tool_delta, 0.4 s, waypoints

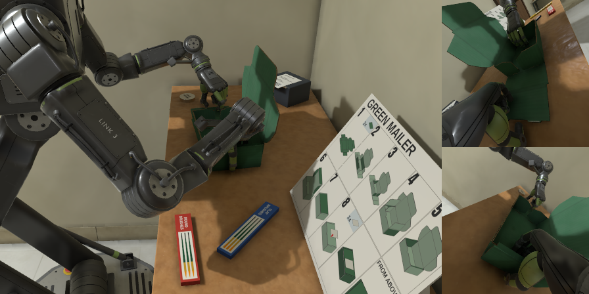R 35 606 922, 0 100 5, -14 -5 99, 46, tips 15 13 124, 20 72 124, 4 76 125, -12 72 122, -27 73 109. L -17 622 1249, 8 99 -9, -63 12 77, 30, tips 16 -16 107, 16 -78 107, 6 -43 75, -10 -40 66, -21 -39 60. Base. Camera 1422, 1 52 85, 100 -2 0

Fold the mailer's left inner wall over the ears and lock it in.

R502498512501500499501t500502500i500504500m500500501r500500500l500500500 L503494505500500500501t500500500i500500500m500500500r500501500l501500499 B500500500
